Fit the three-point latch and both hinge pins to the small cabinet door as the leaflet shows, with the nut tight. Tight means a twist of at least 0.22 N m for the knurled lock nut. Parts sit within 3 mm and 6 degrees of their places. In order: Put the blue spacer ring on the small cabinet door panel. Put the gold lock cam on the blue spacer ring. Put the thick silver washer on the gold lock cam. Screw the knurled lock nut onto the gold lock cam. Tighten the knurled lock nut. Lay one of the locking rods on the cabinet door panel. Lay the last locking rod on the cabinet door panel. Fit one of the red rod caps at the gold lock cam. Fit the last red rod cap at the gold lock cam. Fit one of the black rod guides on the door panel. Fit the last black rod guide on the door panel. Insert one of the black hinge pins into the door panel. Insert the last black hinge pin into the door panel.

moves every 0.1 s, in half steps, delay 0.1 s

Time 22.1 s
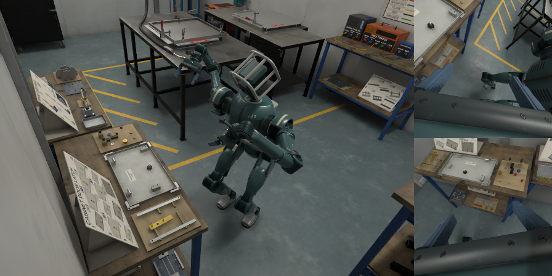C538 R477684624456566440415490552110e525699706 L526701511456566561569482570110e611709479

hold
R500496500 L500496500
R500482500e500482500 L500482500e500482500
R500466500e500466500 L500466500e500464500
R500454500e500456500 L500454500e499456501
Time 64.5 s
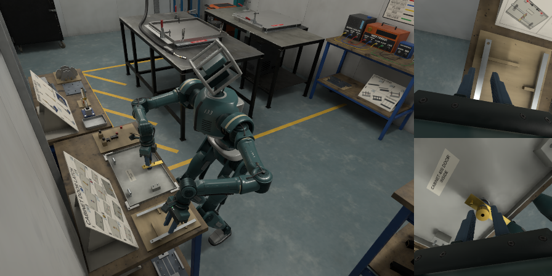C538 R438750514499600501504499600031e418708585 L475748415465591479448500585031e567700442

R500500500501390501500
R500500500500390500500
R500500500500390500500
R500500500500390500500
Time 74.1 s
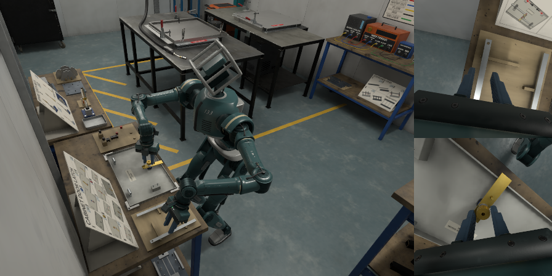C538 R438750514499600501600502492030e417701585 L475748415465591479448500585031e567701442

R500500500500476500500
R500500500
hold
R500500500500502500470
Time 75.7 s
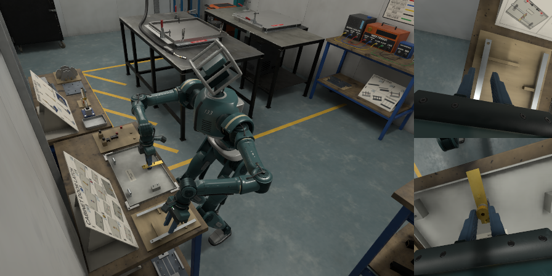C538 R438750514499600502540502408022e417702585 L475748415465591479448500585031e567701442

R499500499499610501500
R499500499499610501500
R499500499499610501500
R499500499499610501500
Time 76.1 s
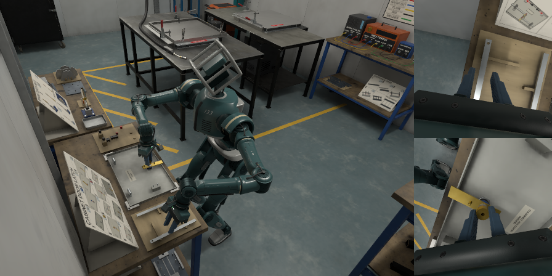C538 R438751514499600502459501409022e417702585 L475748415465591479448500585031e567701442

R499498499499610501500
R499498499499612501500
R499498499499612501500
R499498499499610501500
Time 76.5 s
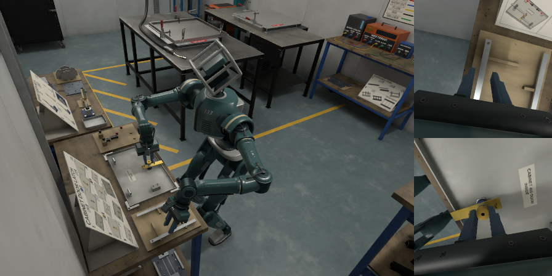C538 R438751514500600502405500469022e417703585 L475748415465591479448500585031e567701442

R499498499499610501500e501510499
R499498499500610503500
R497498497500610503500
R497498497499610501500
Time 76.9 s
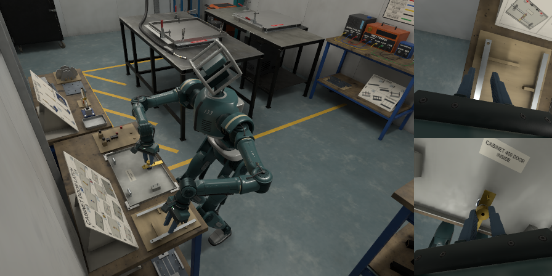C538 R438751514500600502413499549022e418705585 L475748415465591479448500585031e567700442

R497498497499612501500
R497498497500612503500
R497498497500610503500
R496498499500610503500
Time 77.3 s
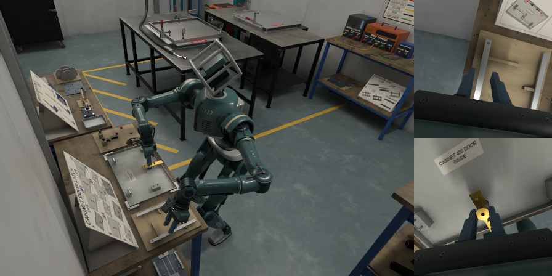C538 R438751514500600502478498598022e418706585 L475748415465591479448500585031e567700442

R496498499499610501500
R496498499499610501500
R496498499500610503500
R496498499500604503500
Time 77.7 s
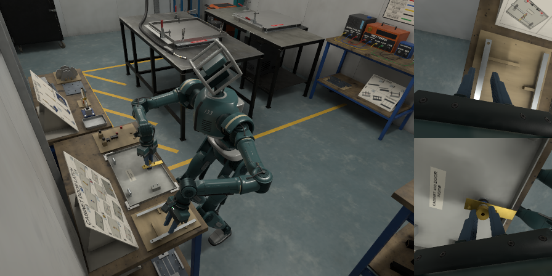C538 R438751514500600501557499582022e418708585 L475748415465591479448500585031e567700442

R497498500499566501500
hold
hold
hold
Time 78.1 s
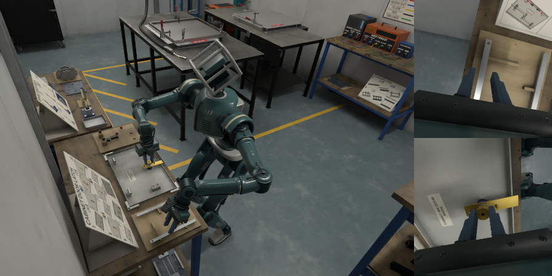C538 R438751514499600501584500554022e418709584 L475748414465591479448500585031e567700442

R497498500499500501510
R497498500499500501508
hold
hold
R501500499500474500500
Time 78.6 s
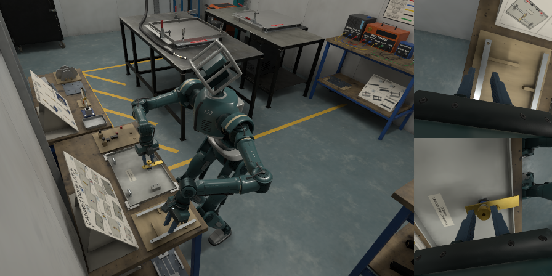C538 R437751514499600501584500554030e418709585 L475748415465591479448500585031e567700442

R501500499501430501500
R500500500501400501500
R500500500501392499500
R500500500501390499500
